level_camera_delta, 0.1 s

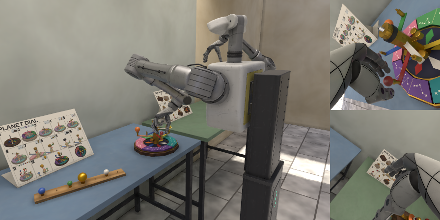R 336 90 1670, 0 100 0, -80 0 60, 104, tips 9 -10 133, 25 112 135, 7 113 135, -11 113 131. L -26 475 1285, -3 93 -37, 99 -2 -14, 35, tips 14 -25 134, 26 -76 136, 7 -76 135, -11 -43 70. Base. Camera 611, 0 26 97, 100 1 0

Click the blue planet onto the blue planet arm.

R500500500500500500500t500500500 L495493494500500500502t500501500i500498500m500498500r500500500 B500500500
